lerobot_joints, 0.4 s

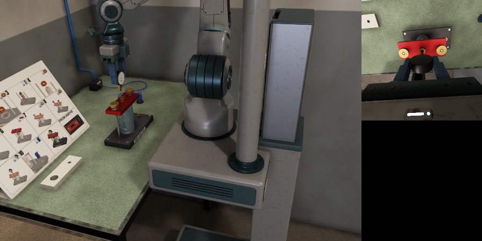R joints -94 -46 -84 130 -51 66 38, 396 -85 233, 1 1 -100, 0 -100 -1, 46. Torso joints 555. Base. Camera -162 836 671, 30 -81 -50, -95 -32 -5
{"j1.pos": -93.7, "j2.pos": -46.2, "j3.pos": -83.9, "j4.pos": 130.2, "j5.pos": -51.1, "j6.pos": 66.5, "j7.pos": 37.9, "grip.pos": 42, "t1.pos": 554.8, "forward.pos": 0.0, "left.pos": 0.0, "turn_left.pos": 0.0}

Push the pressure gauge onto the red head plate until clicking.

{"j1.pos": -94.2, "j2.pos": -46.4, "j3.pos": -85.7, "j4.pos": 131.1, "j5.pos": -52.5, "j6.pos": 64.9, "j7.pos": 38.5, "grip.pos": 35, "t1.pos": 554.8, "forward.pos": -0.1, "left.pos": 0.0, "turn_left.pos": 0.0}
